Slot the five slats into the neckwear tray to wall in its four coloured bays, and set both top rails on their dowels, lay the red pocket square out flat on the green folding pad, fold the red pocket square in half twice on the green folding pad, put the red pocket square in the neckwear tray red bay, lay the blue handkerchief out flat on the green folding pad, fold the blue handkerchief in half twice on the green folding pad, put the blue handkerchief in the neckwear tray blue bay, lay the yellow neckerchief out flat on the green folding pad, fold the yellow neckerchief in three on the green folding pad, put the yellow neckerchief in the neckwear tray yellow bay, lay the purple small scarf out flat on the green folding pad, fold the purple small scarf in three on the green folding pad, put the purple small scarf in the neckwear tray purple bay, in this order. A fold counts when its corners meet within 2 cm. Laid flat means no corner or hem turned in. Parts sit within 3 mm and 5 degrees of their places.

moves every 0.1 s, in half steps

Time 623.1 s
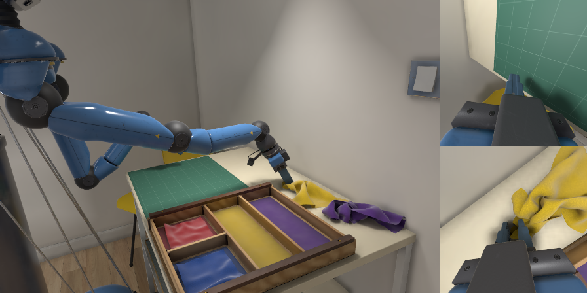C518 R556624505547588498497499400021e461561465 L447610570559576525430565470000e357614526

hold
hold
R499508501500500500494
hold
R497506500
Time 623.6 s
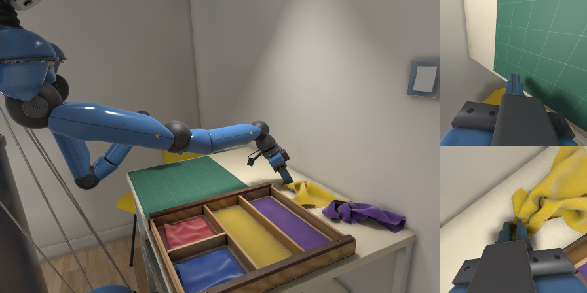C518 R556624505547588498497499400015e461561465 L447609570559576525430565470000e357614526

hold
R500506500501500501495
hold
hold
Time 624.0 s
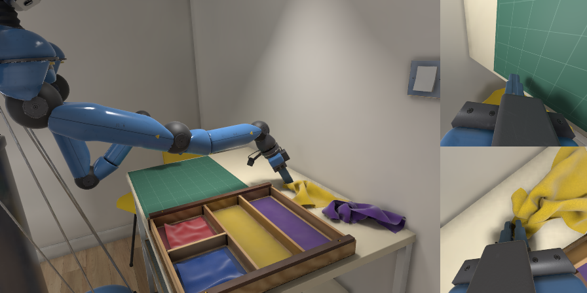C518 R556624505547588498497500400011e461561465 L447610570559576525430565470000e357614526

R500508500
R500508500500500500497
hold
R499506499
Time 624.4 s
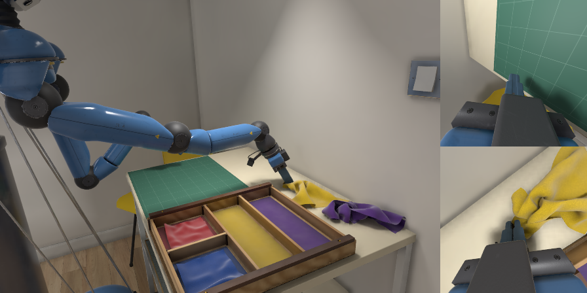C518 R556624505548588498497500400006e461562465 L447610570559576525430565470000e357614526

hold
R499508499499500501495
hold
hold
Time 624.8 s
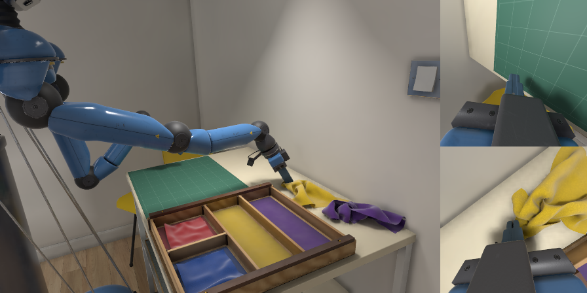C518 R556624505548588498497499400002e461561465 L447610570559576525430565470000e357614526

hold
R499506499
hold
R499508499
hold
R499506499
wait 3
R499500499
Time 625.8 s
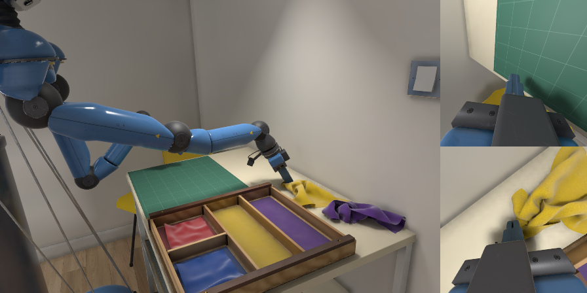C518 R556624505547588498497499400002e461561465 L448610570559576525430565470000e357614526

R497498500
R497494500
R497486500
R497482500
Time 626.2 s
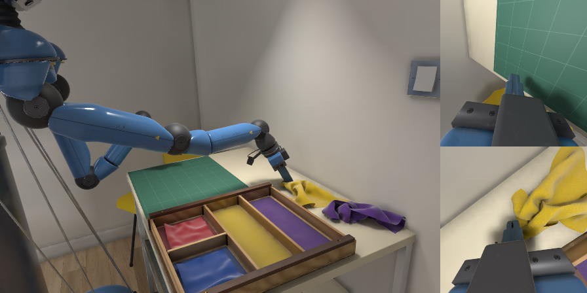C518 R556623505547588498497499400002e460563464 L448610570559576525430564470000e357614526

R496482502
R496480502
R494478503501498499500
R492476503
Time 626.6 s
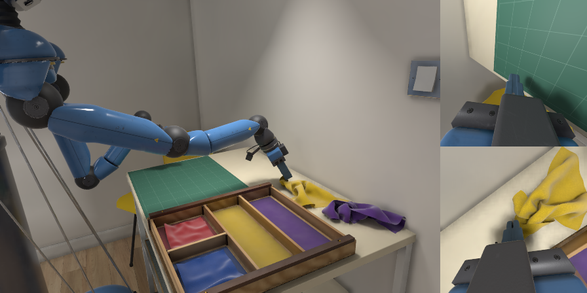C518 R555618505547588498498499400002e459565464 L448610570559576525430564470000e357614526

R489474503501498496500
R487468505501496493500
R486468506500496492500
R488470508500496494500
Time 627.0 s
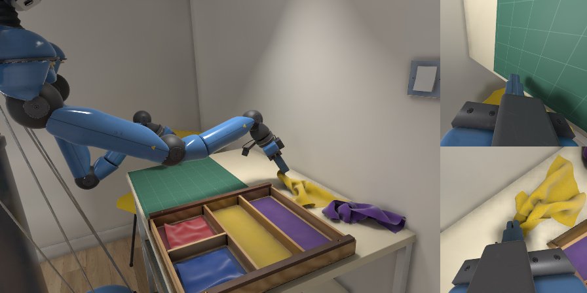C518 R552611506551586500500500400002e456571463 L448610570559576525430564470000e357614526

R489476506500496494500
R492482503501496496500
R493488502500498497500
hold
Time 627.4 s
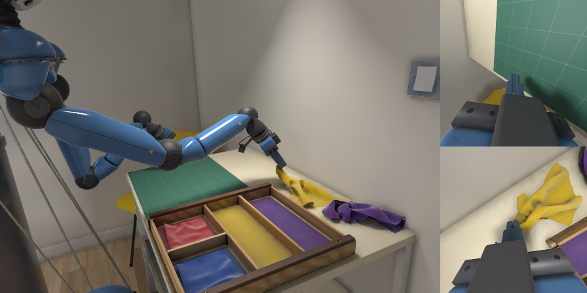C518 R550607507554584502503500400002e453574463 L448610570559576525430564470000e357614526

R499498501
hold
hold
hold
R500494497 L500494500
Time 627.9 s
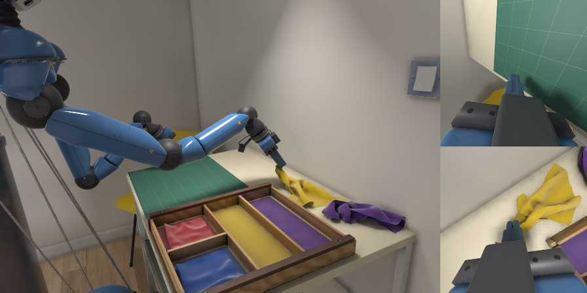C518 R550607508554584501503500400002e453574463 L448610570559577525430564470000e357614526

R500486500e499490499 L500486500e499488499
R500478500e499478499 L500478500e497476497
R500470500e499470499 L499472499e496468499
R499464499e499466499 L499464499e499464499
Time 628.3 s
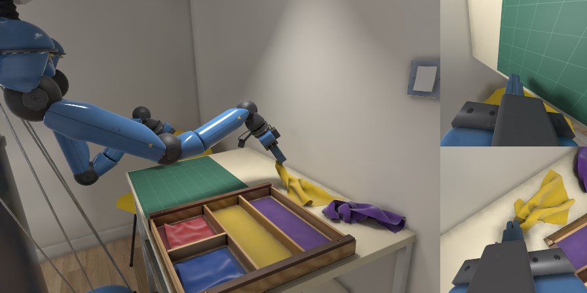C518 R550601508554584501503500400002e453570463 L448604570559576525430564470000e358610526

R500456500e500460500 L500454500e501460501
R500448500e500458500 L500448500e506458503
R500452500e500458500 L500452500e504460501
R500458500e500460500 L500458500e500460500
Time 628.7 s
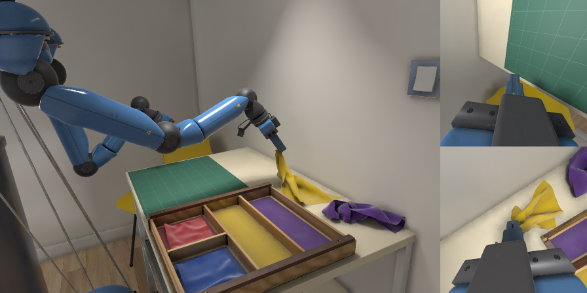C518 R550592508554584502503500400002e454561464 L448595570559576525430565470000e359601526

R500460500e499462499 L500460500e499460499
R500460500e499462499 L500460500e499460499
R500458500e500462500 L500458500e499460499
R499460499e499462499 L500460500e499460499
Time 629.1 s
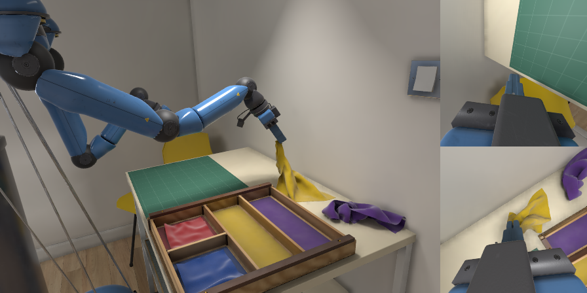C518 R550582508554584502503500400002e454552464 L448584570559576525430565470000e359592526

R500458500e499460499 L499460499e499460499
R500460500e500460500 L499460499e497460497
R500458500e500460500 L500458500e499460499
R500460500e499462499 L500460500e499460499
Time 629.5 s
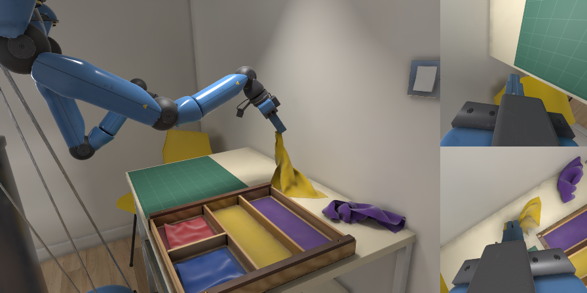C518 R550573508554584501503500400002e454543464 L448576570559576525430565470000e359583526

R500458500e500462500 L499458501e500460500
R499458499e500462500 L499460501e500460500
R500460500e499462499 L500460500e499460499
R500460500e500460500 L500460500e499460499
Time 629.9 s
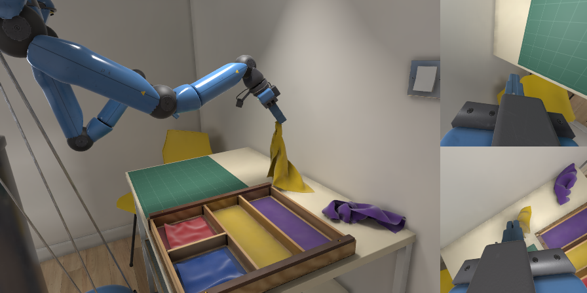C518 R550564508554584501503500400002e454534463 L448567570559576525430564470000e359574526

R500460500e499462499 L500460500e499460499
R500460500e499462499 L499460499e499460499
R499460499e499462499 L499460499e499460499
R500458500e499460499 L500460500e499460499
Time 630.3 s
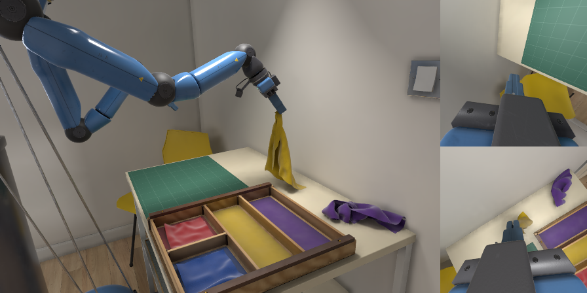C518 R550555507554584501503500400002e454525463 L448558570559576525430564470000e358565526

R500458500e500460500 L500458500e500460500
R500460500e500462500 L500460500e499460499
R500460500e499462499 L500458500e500460500
R500460500e499462499 L500458500e499460499
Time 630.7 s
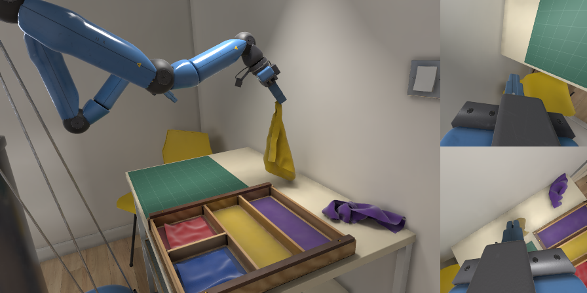C518 R550546508554584501503500400002e454516463 L448549570559576525430565470000e359556526

R499458501e499462499 L500460500e499460499
R497460500e499462499 L499462499e497460497
R499466499e499462499 L499466499e493460496
R500476500e499468499 L500474500e491464495
